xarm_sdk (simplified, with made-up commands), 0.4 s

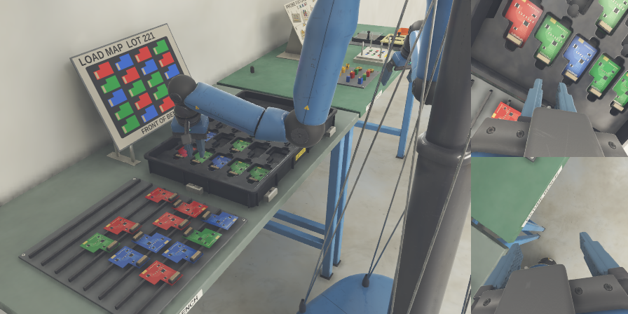R 341 -474 114, 39 -20 -90, -45 -89 0, 94. L 430 365 96, 18 -20 -96, -75 -66 0, 25. Base. Camera -524 932 729, 69 -51 -51, -62 -79 -4
right.set_servo_cartesian([341.0, -473.7, 114.2, 180.0, -25.9, -26.8])
right.set_gripper_position(850)
left.set_servo_cartesian([430.2, 364.5, 96.5, -179.8, -15.6, -48.6])
left.set_gripper_position(223)
base.move(0.0, 0.0, 0.0)

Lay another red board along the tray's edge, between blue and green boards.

right.set_servo_cartesian([341.1, -473.7, 114.2, 179.9, -25.9, -26.8])
left.set_servo_cartesian([377.9, 444.4, 91.3, -180.2, -15.1, -64.6])
